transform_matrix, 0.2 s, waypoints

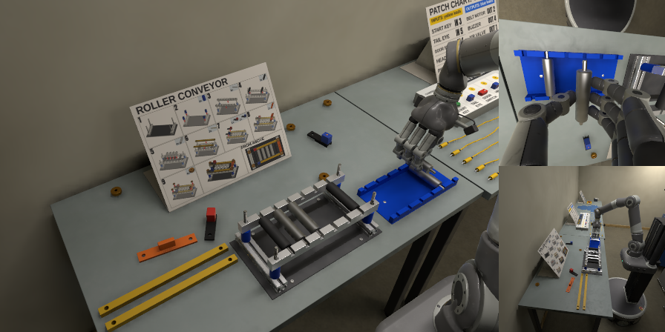R 448 -276 921, 0 20 -98, -3 98 20, 20, tips 0 -21 175, 30 22 177, 0 22 177, -30 23 178. Base. Camera -20 523 1635, 64 -38 -67, -52 -85 -1
matrix: -1.000 -0.027 -0.001 0.448 -0.026 0.979 0.204 -0.276 -0.005 0.204 -0.979 0.921; gripper: 0.020; thumb: 0.000 -0.021 0.175; index: 0.030 0.022 0.177; middle: 0.000 0.022 0.177; ring: -0.030 0.023 0.178
base: 0.000 0.000 0.000

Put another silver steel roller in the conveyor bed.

matrix: -1.000 -0.027 -0.004 0.448 -0.027 0.978 0.209 -0.241 -0.002 0.209 -0.978 0.934; gripper: 0.005; thumb: 0.000 -0.006 0.169; index: 0.030 0.015 0.175; middle: 0.000 0.014 0.175; ring: -0.030 0.014 0.175
